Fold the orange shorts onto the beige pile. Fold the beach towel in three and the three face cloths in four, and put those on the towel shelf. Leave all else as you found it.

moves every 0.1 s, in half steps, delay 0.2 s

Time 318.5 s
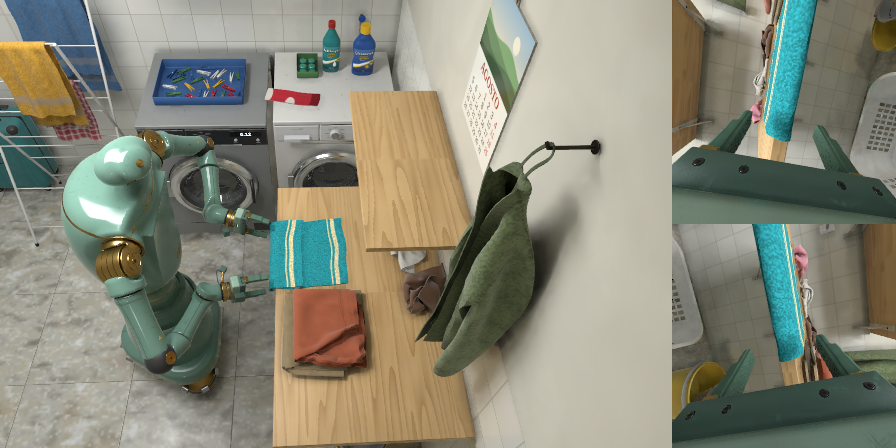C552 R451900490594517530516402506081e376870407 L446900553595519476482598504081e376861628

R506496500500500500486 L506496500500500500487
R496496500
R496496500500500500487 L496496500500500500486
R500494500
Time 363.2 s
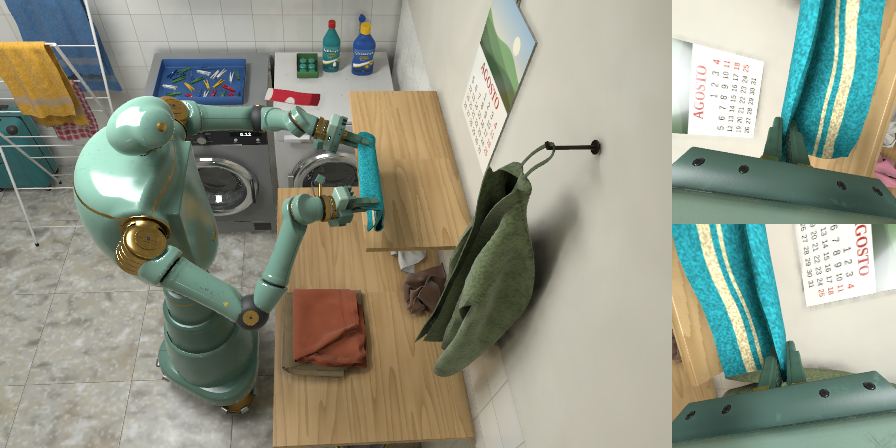C552 R538761472592523531522403507008e452791406 L534762530594524477476597504006e442788587

R581504501501502502500 L583504503499500503500
R582506501501502502500 L586506504499500503500
R585504502501500502500 L588504505499500503500
R581502501499500503500 L584502504499500503500
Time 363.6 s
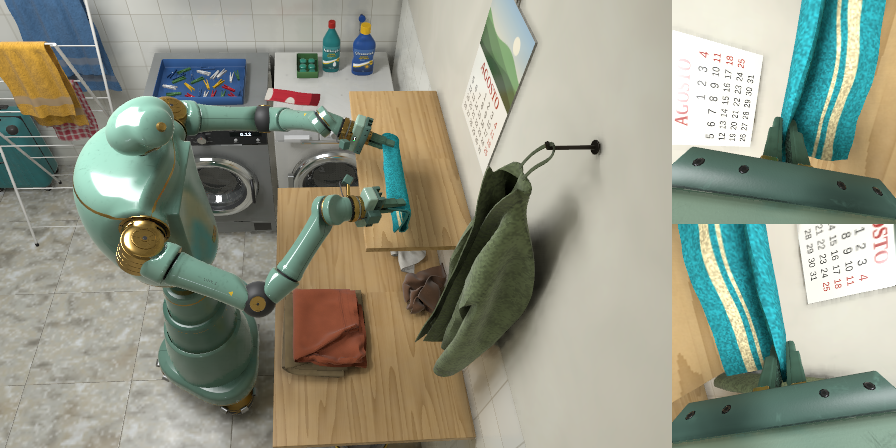C552 R556763473592524530524403506008e457784412 L552763531594526477475597504006e448782580

R548500500 L551500503501500502500
R514498498
R497498499 L496496502
hold
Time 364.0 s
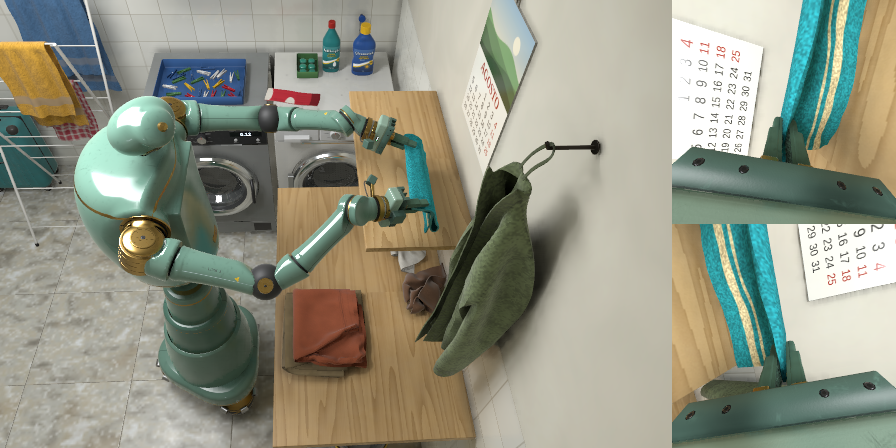C552 R570764473592526530525403507008e461776420 L566764531593527476473596504006e453774572

hold
hold
R501500497
L500500500
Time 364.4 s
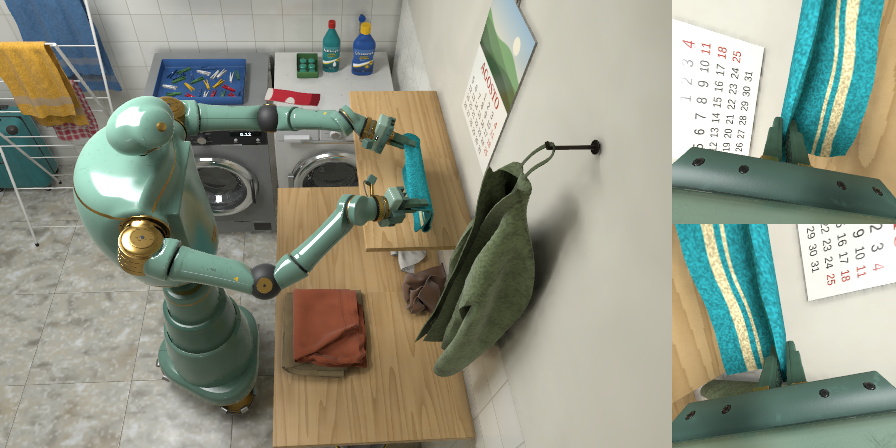C552 R569764473592526530525403507008e461776420 L566764531593527476473596504006e453774572

R499498498
L499498503
hold
hold
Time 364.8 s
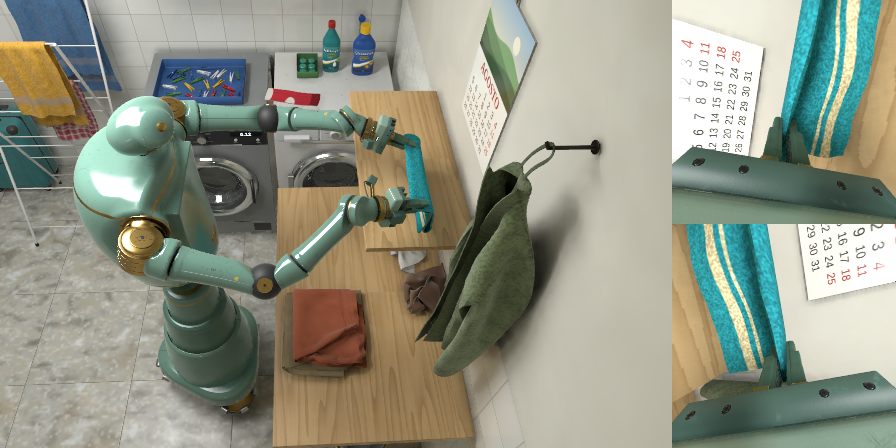C552 R570764473592526530525403507008e461776420 L566764531593527476473596504006e454774571

L498498501
hold
hold
hold
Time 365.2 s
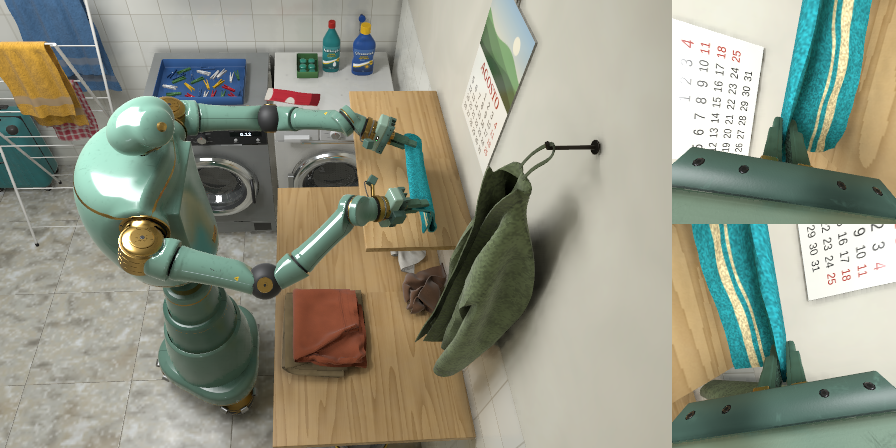C552 R570764473592526530525403507008e461776420 L566764531593527476473596504006e454774571

hold
hold
hold
hold
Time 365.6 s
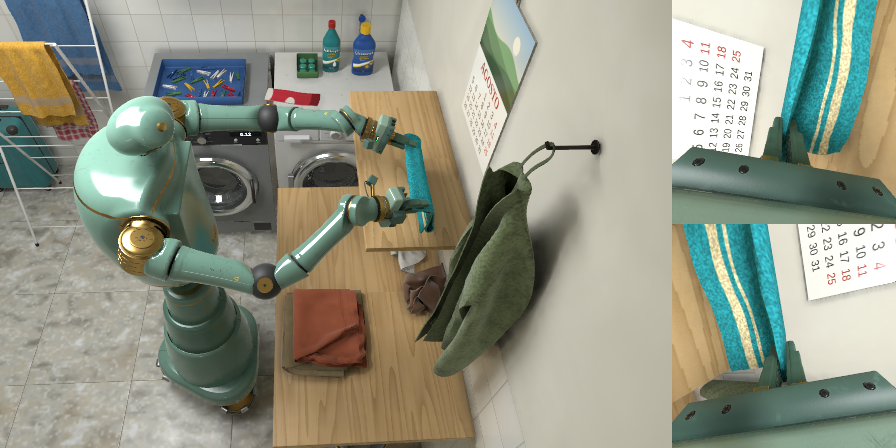C552 R570764473592526530525403507008e461776420 L566764531593527476473596504006e454774571

hold
hold
hold
hold
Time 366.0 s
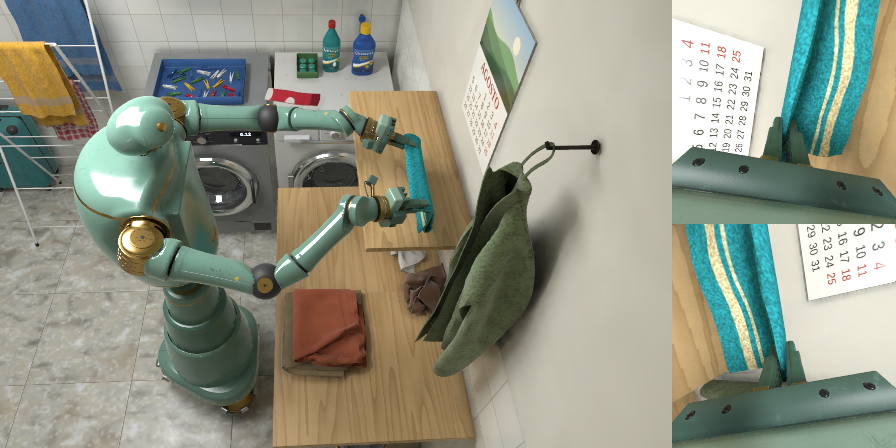C552 R570764473592526530525403507008e461776420 L566764531593527476473596504006e454774571

hold
hold
hold
hold
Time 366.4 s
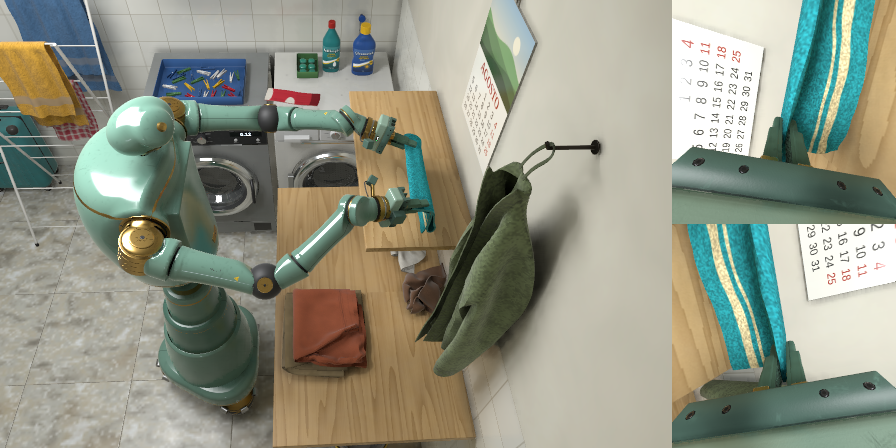C552 R570764473592526530525403507008e461776420 L566764531593527476473596504006e454774571

hold
hold
hold
hold
